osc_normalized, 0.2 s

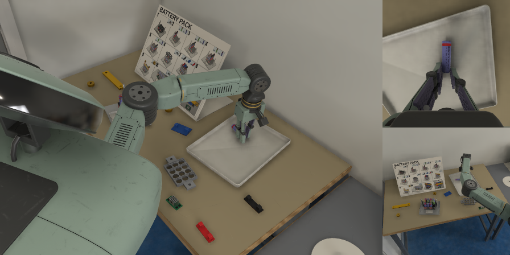R 850 -156 28, 6 7 -100, 79 -61 0, 17. Base. Camera -119 -362 925, 69 29 -67, 39 -92 0

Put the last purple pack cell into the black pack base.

[0.000, -0.001, 0.100, 0.000, 0.000, 0.000, 1.00, 0.000, 0.000, 0.000]
